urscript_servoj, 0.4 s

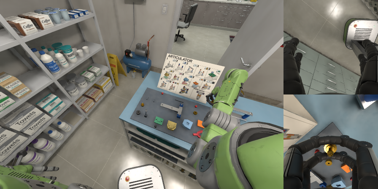R joints 47 21 56 28 131 133 -114, 445 -591 80, 0 0 -100, -95 -30 0, 0, tips 19 -5 130, 18 3 131, -18 3 131, -18 -4 131. L joints 65 -49 88 80 105 165 129, 202 462 87, 0 0 -100, 0 -100 0, 126, tips 18 74 147, 18 -74 147, -18 -74 147, -18 74 147. Torso joints 759. Base. Head -10 50. Camera 108 -14 701, 63 -11 -77, -17 -98 0
servoj([0.8236, 0.3693, 0.9770, 0.4925, 2.2798, 2.3295, -1.9938]) # right
rq_move(255) # right
set_thumb([0.019, -0.005, 0.130]) # right
set_index([0.018, 0.003, 0.131]) # right
set_middle([-0.018, 0.003, 0.131]) # right
set_ring([-0.018, -0.004, 0.131]) # right
servoj([1.1432, -0.8595, 1.5289, 1.3940, 1.8284, 2.8799, 2.2560]) # left
rq_move(0) # left
set_thumb([0.018, 0.074, 0.147]) # left
set_index([0.018, -0.074, 0.147]) # left
set_middle([-0.018, -0.074, 0.147]) # left
set_ring([-0.018, 0.074, 0.147]) # left
set_torso([0.759])
set_base([0.000, 0.000, 0.0000])
set_head([-0.1738, 0.8774])

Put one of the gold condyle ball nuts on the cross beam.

servoj([0.9618, 0.5874, 0.9113, 0.2813, 2.3537, 2.2260, -2.6148]) # right
set_thumb([0.019, 0.005, 0.123]) # right
set_index([0.018, -0.011, 0.121]) # right
set_middle([-0.018, -0.012, 0.120]) # right
set_ring([-0.018, 0.011, 0.120]) # right
set_base([0.000, 0.000, 0.0003])
